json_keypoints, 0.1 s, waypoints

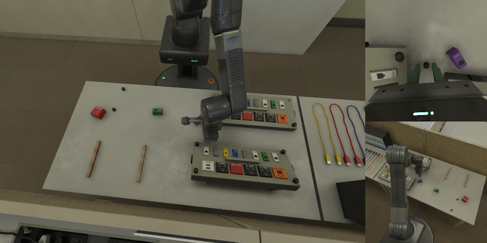R 584 136 743, 0 0 -100, -98 -20 0, 31. Base. Camera 843 76 1430, -41 -6 -91, -10 99 -2
{"arm": {"points": [583.5, 136.4, 862.6, 608.4, 141.1, 742.6, 558.7, 131.2, 742.6]}, "base": [0.0, 0.0, 0.000]}

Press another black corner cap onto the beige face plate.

{"arm": {"points": [583.7, 136.4, 856.8, 608.2, 140.7, 736.7, 558.6, 130.5, 736.9]}, "base": [0.3, -0.4, 0.000]}
